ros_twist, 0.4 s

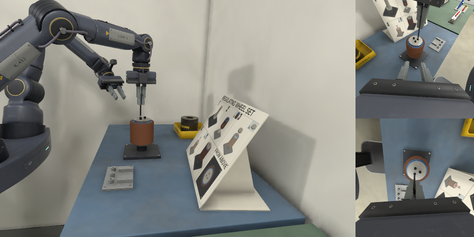R 540 60 225, 0 0 -100, 98 19 0, 4. L 445 222 223, 45 -65 -61, -82 -57 0, 30. Base. Camera 520 -819 363, 19 96 -23, 98 -19 4

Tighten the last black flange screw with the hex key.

right_twist: {linear: {x: 0.016, y: 0.010, z: 0.000}, angular: {x: 0.00, y: 0.01, z: 2.08}}
right_gripper: {position: 0.000}
left_twist: {linear: {x: 0.000, y: 0.000, z: 0.000}, angular: {x: 0.00, y: 0.00, z: 0.00}}
left_gripper: {position: 0.030}
cmd_vel: {linear: {x: 0.000, y: 0.000}, angular: {z: 0.000}}
